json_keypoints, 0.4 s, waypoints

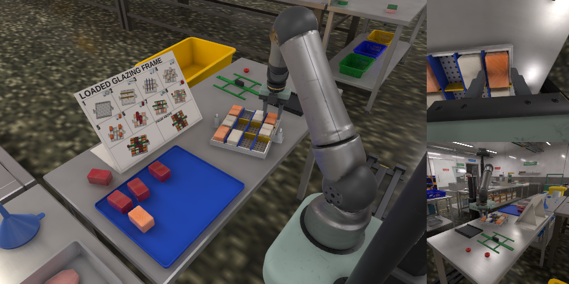R 430 -351 56, 0 0 -100, -96 -28 0, 46. Base. Camera -8 547 749, 48 -58 -65, -78 -63 -1
{"arm": {"points": [429.7, -351.2, 175.8, 461.3, -341.8, 55.8, 398.1, -360.6, 55.8]}, "base": [0.0, 0.0, 0.000]}

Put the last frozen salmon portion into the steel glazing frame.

{"arm": {"points": [430.6, -344.3, 200.8, 462.0, -334.5, 80.8, 398.9, -353.8, 80.9]}}
